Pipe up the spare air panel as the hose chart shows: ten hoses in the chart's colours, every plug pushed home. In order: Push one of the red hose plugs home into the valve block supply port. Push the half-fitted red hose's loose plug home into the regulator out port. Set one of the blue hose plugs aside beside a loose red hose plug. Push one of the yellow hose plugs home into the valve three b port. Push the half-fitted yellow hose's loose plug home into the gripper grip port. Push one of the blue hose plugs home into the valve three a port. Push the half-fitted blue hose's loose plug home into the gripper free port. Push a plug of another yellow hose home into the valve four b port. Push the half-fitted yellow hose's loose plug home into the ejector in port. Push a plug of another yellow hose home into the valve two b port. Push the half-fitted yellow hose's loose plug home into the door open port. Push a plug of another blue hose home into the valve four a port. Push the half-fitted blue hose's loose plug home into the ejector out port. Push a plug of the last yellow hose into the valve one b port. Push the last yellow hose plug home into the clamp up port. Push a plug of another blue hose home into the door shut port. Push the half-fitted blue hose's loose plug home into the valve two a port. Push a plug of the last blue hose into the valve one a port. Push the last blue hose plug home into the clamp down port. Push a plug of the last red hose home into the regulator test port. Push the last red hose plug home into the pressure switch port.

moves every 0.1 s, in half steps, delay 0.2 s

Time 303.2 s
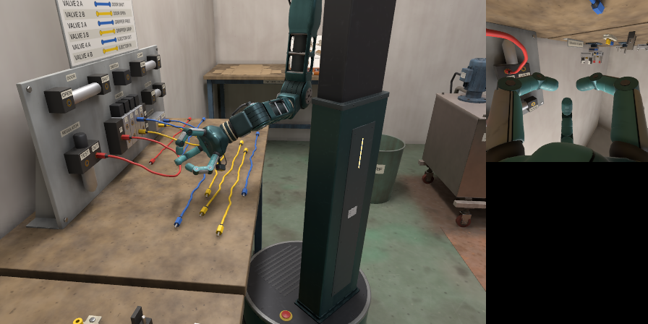C524 R458585445429521433550449430032t500476637i521512636m479512637e544561527

R503514497484514470500
R506516496484514470500
R509516495486514470500
R509516495487512469500
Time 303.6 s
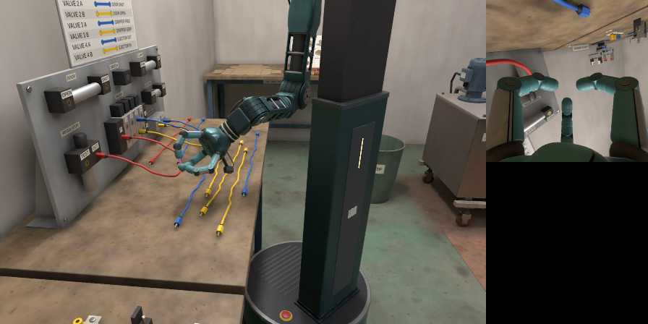C524 R458587445427529438529431433032t500476637i521512636m479512637e542561524

R511518494488512467500
R513518495488512467500
R518520494488510467500
R518518494488510467500
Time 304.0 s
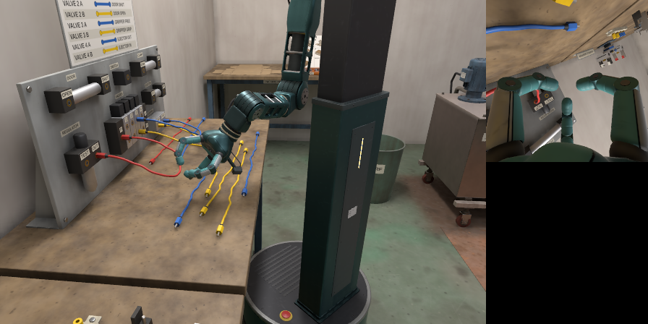C524 R461592444429541442504421439032t500476637i521512636m479512637e540560521

R516518494490510468500
R518518494490510466500
R517516496490510466500
R516516498490510466500
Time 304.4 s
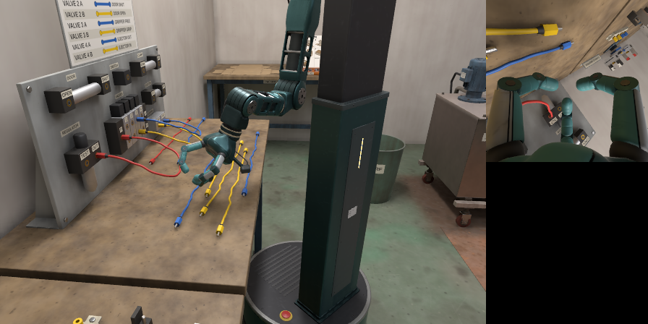C524 R465596442436553444479418447032t500476637i521512636m479512637e537560518

R515516500490510466500
R513514501490510468500
R512512503490510468500
R510512506490510466500
